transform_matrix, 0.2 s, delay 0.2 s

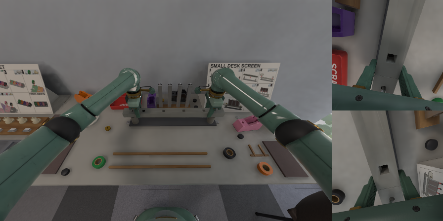R 576 -231 95, 0 1 -100, 100 1 0, 42. L 574 151 95, -1 1 -100, -100 0 1, 42. Base. Head 0 47. Camera 164 1 548, 68 0 -73, 0 -100 0
right matrix: -0.006 1.000 -0.004 0.576 1.000 0.006 0.006 -0.231 0.006 -0.004 -1.000 0.095; gripper: 0.042
left matrix: 0.004 -1.000 -0.007 0.574 -1.000 -0.004 0.010 0.151 -0.010 0.007 -1.000 0.095; gripper: 0.042
base: 0.000 0.000 0.000
head: 0.001 0.821

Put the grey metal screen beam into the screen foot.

right matrix: -0.005 1.000 -0.002 0.576 1.000 0.005 -0.003 -0.232 -0.003 -0.002 -1.000 0.089; gripper: 0.032
left matrix: 0.005 -1.000 -0.003 0.574 -1.000 -0.006 0.018 0.151 -0.018 0.003 -1.000 0.090; gripper: 0.001
base: 0.000 0.000 -0.001
